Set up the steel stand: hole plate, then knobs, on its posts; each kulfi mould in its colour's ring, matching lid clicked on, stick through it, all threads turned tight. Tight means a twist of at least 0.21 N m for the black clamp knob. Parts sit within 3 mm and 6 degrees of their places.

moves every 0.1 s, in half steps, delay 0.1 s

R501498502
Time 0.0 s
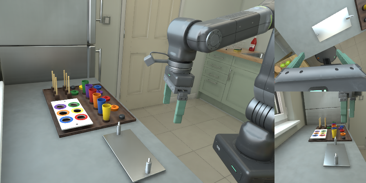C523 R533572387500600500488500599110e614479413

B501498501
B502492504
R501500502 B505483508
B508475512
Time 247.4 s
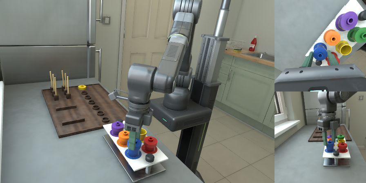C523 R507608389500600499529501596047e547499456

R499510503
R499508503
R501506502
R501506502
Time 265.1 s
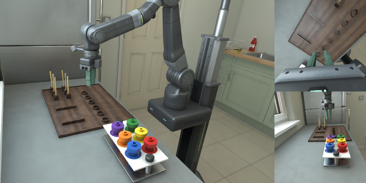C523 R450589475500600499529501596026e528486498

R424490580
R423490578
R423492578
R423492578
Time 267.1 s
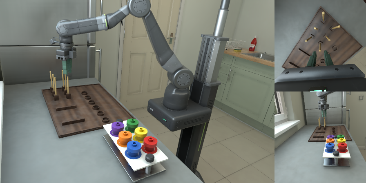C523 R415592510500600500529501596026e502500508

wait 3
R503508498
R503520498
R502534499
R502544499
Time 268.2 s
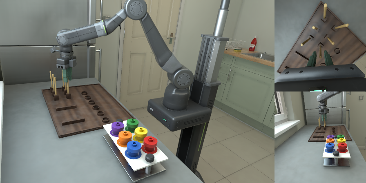C523 R415604510500600500529500596026e498503507

hold
hold
R503498498500500500474
hold
hold
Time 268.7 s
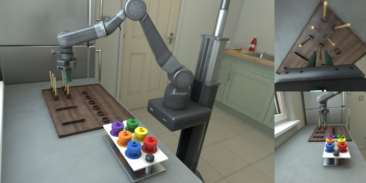C523 R415605510500600500529501596026e498503507

R503498501
hold
hold
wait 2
R502486499
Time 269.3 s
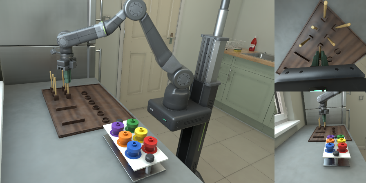C523 R415605510500600500529500596006e498503507

R502472499
R502450499
R505432497
R518426483500498500500
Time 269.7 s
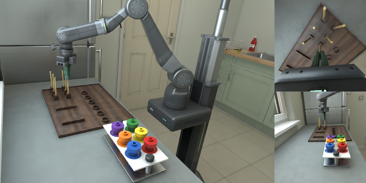C523 R415595510500600499529501596006e501501508

R535434465500496500500
R555448444500494500500
R570464430500492500500
R577476422500490500500
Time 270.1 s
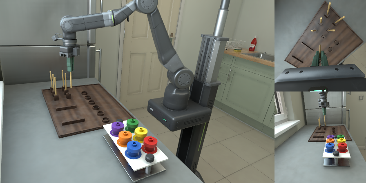C523 R426584499499600500524500597006e513493504

R578482421500490500500
R578486421500492500500
R580488420499492498500
R579488418499490498500
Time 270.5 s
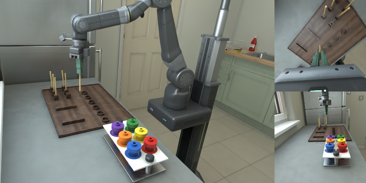C523 R442581481499600500518500598006e526487500

R578488421500490500500
R578488421500492500500
R578488421499492498500
R577488422499492498500
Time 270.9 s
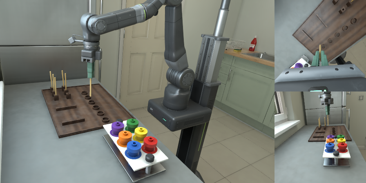C523 R459579463499600500511500599006e537483497

R577490422499490498500
R578488421499490498500
R578488421500492500500
R577488422498492501500
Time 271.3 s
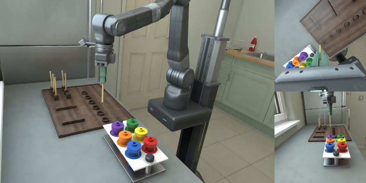C523 R475577446500600501504499600006e545482495

R577488422497490499500
R577488422499490498500
R577490422499492498500
R577490422499492498500
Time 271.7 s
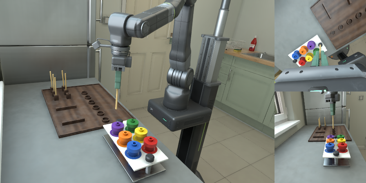C523 R492574428500600500498500600006e551481491

R577488422500490500500
R577488422500490500500
R577490422497492499500
R574494425497492499500
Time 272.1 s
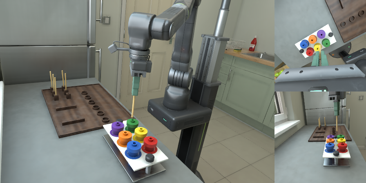C523 R508572411499600500491500600006e555483485

R568500431499492498500
R555508444499492498500
R541518459
R523520477
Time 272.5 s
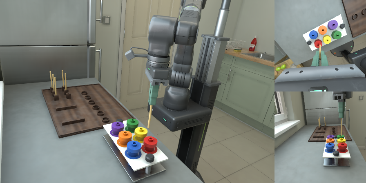C523 R521574398500600500486500599006e558485477

R509516492500498500500
R503508501
R501502502
hold
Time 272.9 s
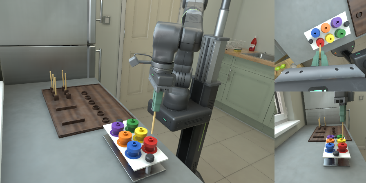C523 R522577397500600500485500599006e558486476

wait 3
R499498505
R497498507
hold
hold
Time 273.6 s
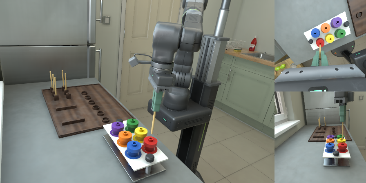C523 R522577397500600500485500599006e558486476

R500498504
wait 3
R499510503
R499520503
R499528503
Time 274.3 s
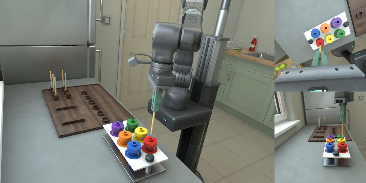C523 R522578397500600500485500599006e558486475

R499534503
R499546503
R499558503
R499564503
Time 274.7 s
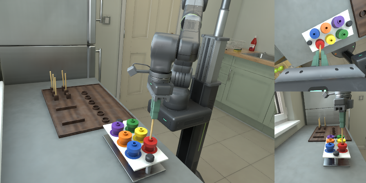C523 R521587397500600500485500599006e557488471

R499564503
R501554502
R502542503
R502526503
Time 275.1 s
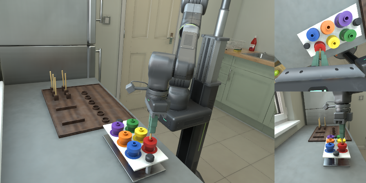C523 R521600397500600500485500599006e555491466

R499516503
hold
R499500503500500500520
R501500502
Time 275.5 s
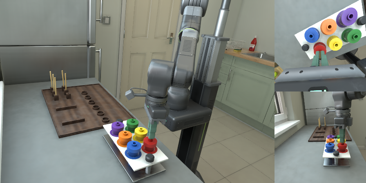C523 R521603397500600500485500599006e555492465

hold
hold
hold
hold
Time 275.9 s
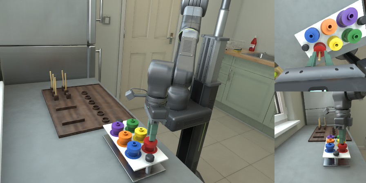C523 R521604397500600500485500599026e555492465

hold
R499486503
R499472503
R497448507
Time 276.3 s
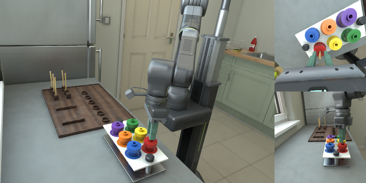C523 R521601397500600500485500599026e555491466

R491432512
R471426529
R447434548
R429452564
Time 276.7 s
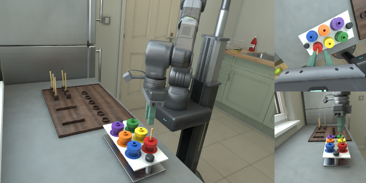C523 R515586403500600500485500599026e555486476

R421470571
R419484574
R417492575
R417496575
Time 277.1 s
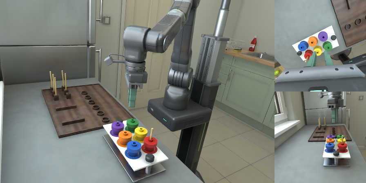C523 R497582418500600500485500599026e550484483

R417500575
R417502575
R416502574
R418502573
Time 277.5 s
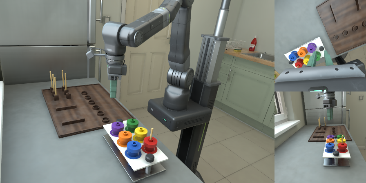C523 R479583434500600500485500599026e543484488

R419502574
R417502575
R416502574
R418502573
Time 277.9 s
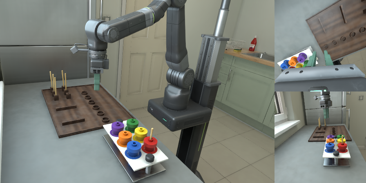C523 R461583450500600500485500599026e534486490

R419502574
R419502574
R419502574
R418502573
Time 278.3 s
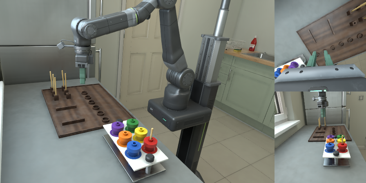C523 R443584466500600500485500599026e524489493

R419502574
R419502574
R418502573
R419502572
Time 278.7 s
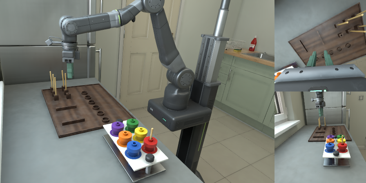C523 R424585482500600500485500599026e511496497

R419502572
R423506570
R430512565
R443518553
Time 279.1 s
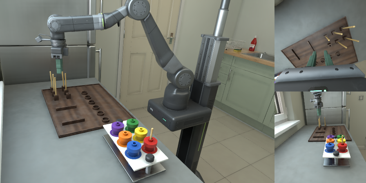C523 R407586497500600500485500599026e497505502

R457522537
R477522521
R493518509
R501508502
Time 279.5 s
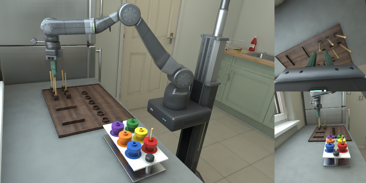C523 R401591502500600500485500599026e491510504

R502502499
hold
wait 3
R503498498
R505496497
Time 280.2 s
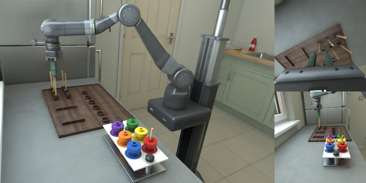C523 R401592502500600500485500599026e491510504

R505496497
hold
R503500498
hold
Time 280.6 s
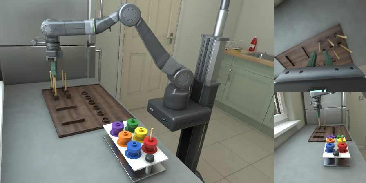C523 R401592502500600500485500599026e491510503

hold
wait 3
R503508501
R503518501
R503534501
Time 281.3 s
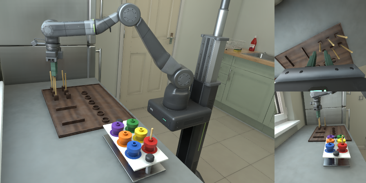C523 R401594502500600500485500599026e491511503

R503544498
R503544498
R504534500
R503522501
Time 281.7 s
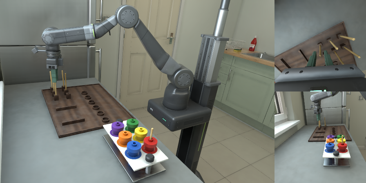C523 R401603502500600500485500599026e489513503

R503512501
R502506499
R502500499
hold
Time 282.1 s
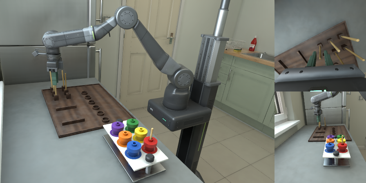C523 R401605502500600500485500599026e488514503

R504496500500500500474
hold
hold
hold
hold
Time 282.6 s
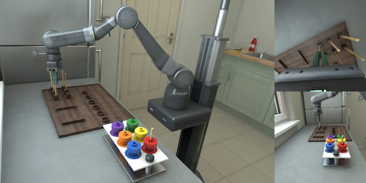C523 R401605502500600500485500599006e488513503

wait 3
R502488499
R502472499
R503450501
R505432497
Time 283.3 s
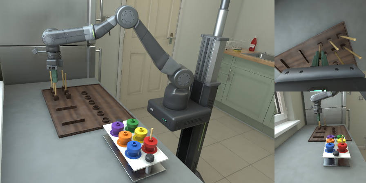C523 R401599502500600500485500599006e490512503

R518428483
R535434465
R555448444
R570462430
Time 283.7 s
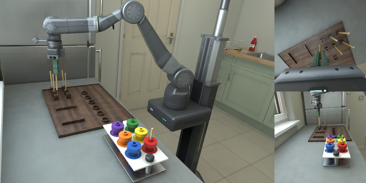C523 R408586495500600500485500599006e498504501

R577476422
R578482421
R577486419
R578488421
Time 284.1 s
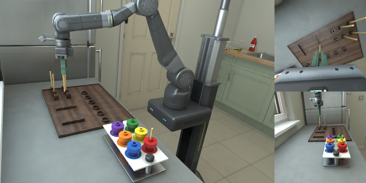C523 R424582478500600500485499599006e511496495

R578488421
R577488422
R577488422
R578488421
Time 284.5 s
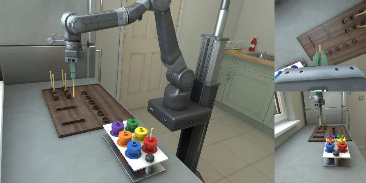C523 R440580460500600501485499599006e523490491

R578488421
R576488420
R577490422
R577488422
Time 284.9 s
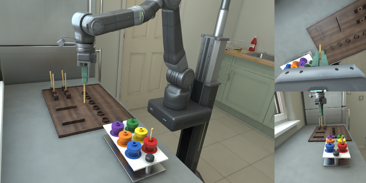C523 R457577443500600501485499599006e532488487

R577488422
R577488422
R577488422
R577488422
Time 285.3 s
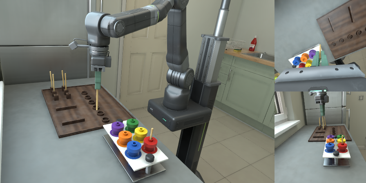C523 R473575425500600501485499599006e540487482

R577488422
R578488423
R577488422
R578490423
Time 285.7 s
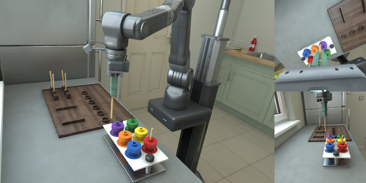C523 R490573407500600501485499599006e546488476

R572494426
R568498431
R555508444
R541516459
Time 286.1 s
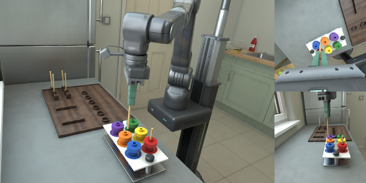C523 R504573392500600501485499599006e550490469

R524518478
R512516493
R503510501
hold
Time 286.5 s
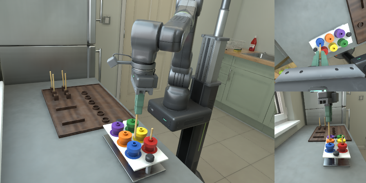C523 R507577389500600500485500599006e551492466

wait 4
R500498504
R500498507
hold
hold
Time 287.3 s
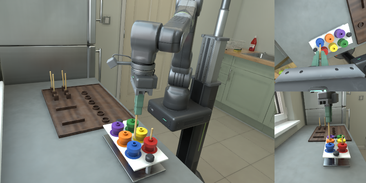C523 R507577389500600500485500599006e551491467

hold
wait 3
R500508500
R502520499
R502528499
